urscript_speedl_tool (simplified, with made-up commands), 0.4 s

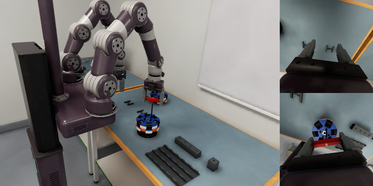R 89 479 968, 0 100 0, 94 0 -35, 83. L -116 506 1201, 0 100 0, -57 0 82, 70. Base. Camera 669, 2 41 91, 100 -4 0

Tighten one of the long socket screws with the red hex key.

right: speedl(in_tool([0.001, 0.001, -0.026, -0.01, 0.01, -0.24]), a=5)
right: rq_move(56)
left: speedl(in_tool([0.000, 0.000, 0.000, 0.00, 0.00, 0.00]), a=5)
left: rq_move(66)
set_base([0.000, 0.000, 0.000])
